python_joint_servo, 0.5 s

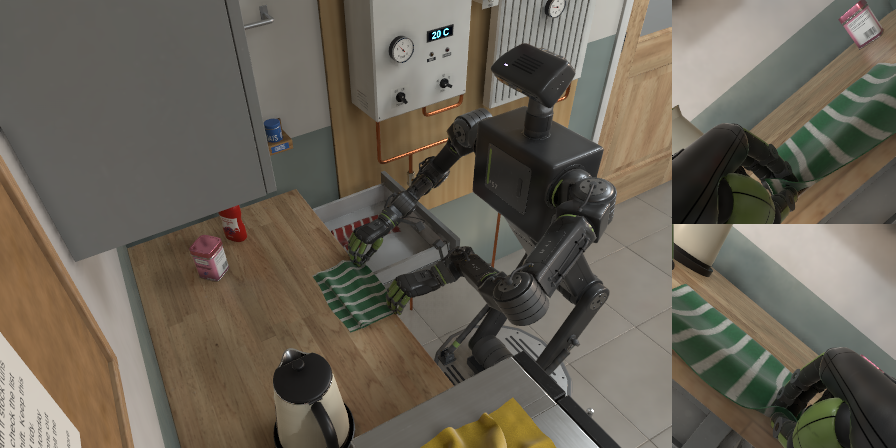R joints -2 38 -22 128 -2 -45 38, 461 -177 921, 52 11 -85, 83 18 53, 0, tips 16 46 120, 20 57 125, 4 59 125, -12 54 122, -28 56 109. L joints 80 23 -121 121 -6 -86 114, 461 20 923, 52 -10 -85, -83 17 -52, 0, tips 17 -48 120, 22 -59 125, 5 -55 124, -12 -53 121, -28 -55 109. Torso joints 466. Base. Camera 939 875 2002, -28 -73 -62, -90 43 -9
right.servo_j([-0.041, 0.655, -0.392, 2.234, -0.040, -0.794, 0.667])
right.gripper.move(0.000)
right.move_thumb(0.016, 0.046, 0.120)
right.move_index(0.020, 0.057, 0.125)
right.move_middle(0.004, 0.059, 0.125)
right.move_ring(-0.012, 0.054, 0.122)
right.move_little(-0.028, 0.056, 0.109)
left.servo_j([1.401, 0.409, -2.120, 2.115, -0.112, -1.502, 1.990])
left.gripper.move(0.000)
left.move_thumb(0.017, -0.048, 0.120)
left.move_index(0.022, -0.059, 0.125)
left.move_middle(0.005, -0.055, 0.124)
left.move_ring(-0.012, -0.053, 0.121)
left.move_little(-0.028, -0.055, 0.109)
torso.move(0.466)
base.move(0.000, 0.000, 0.000)

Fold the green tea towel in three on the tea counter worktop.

right.servo_j([-0.037, 0.656, -0.392, 2.229, -0.037, -0.791, 0.667])
right.move_thumb(0.018, 0.062, 0.113)
right.move_index(0.020, 0.044, 0.119)
right.move_middle(0.004, 0.052, 0.122)
right.move_little(-0.028, 0.055, 0.109)
left.servo_j([1.401, 0.408, -2.120, 2.114, -0.112, -1.502, 1.990])
left.move_thumb(0.018, -0.064, 0.112)
left.move_index(0.021, -0.042, 0.119)
left.move_middle(0.004, -0.050, 0.122)
left.move_ring(-0.012, -0.052, 0.121)
